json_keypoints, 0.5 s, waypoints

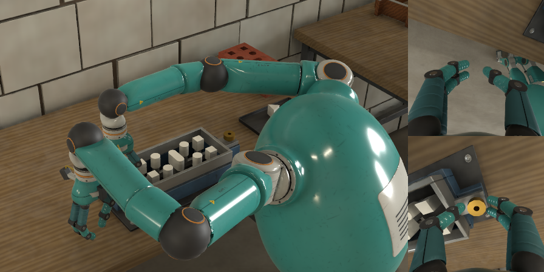R 465 213 943, 0 0 -100, 65 76 0, 39, tips 0 -28 145, 12 28 147, -12 27 147. L 347 459 1029, -1 0 -100, -15 -99 0, 24, tips 0 21 146, 12 -20 146, -12 -20 147. Base. Camera -391 1312 2059, 39 -72 -58, -87 -49 2
{"right": {"points": [465.1, 213.7, 1062.6, 446.0, 190.9, 942.7, 484.2, 235.6, 942.5], "thumb": [0.0, -28.4, 145.3], "index": [11.5, 27.6, 146.8], "middle": [-11.5, 27.2, 146.8]}, "left": {"points": [347.6, 459.4, 1149.0, 343.4, 437.5, 1029.1, 350.1, 480.7, 1028.9], "thumb": [0.0, 20.9, 145.7], "index": [11.5, -19.9, 146.4], "middle": [-11.5, -19.9, 146.5]}, "base": [0.0, 0.0, 0.000]}

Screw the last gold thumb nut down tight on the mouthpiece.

{"right": {"points": [465.1, 213.7, 1062.6, 449.8, 194.1, 942.7, 480.4, 232.3, 942.5], "thumb": [0.0, -23.4, 145.3], "index": [11.5, 22.6, 146.8], "middle": [-11.5, 22.3, 146.8]}, "left": {"points": [347.4, 459.2, 1149.1, 343.2, 437.4, 1029.1, 349.9, 480.6, 1029.0], "thumb": [0.0, 20.6, 144.9], "index": [11.5, -20.7, 145.8], "middle": [-11.5, -20.8, 145.9]}}
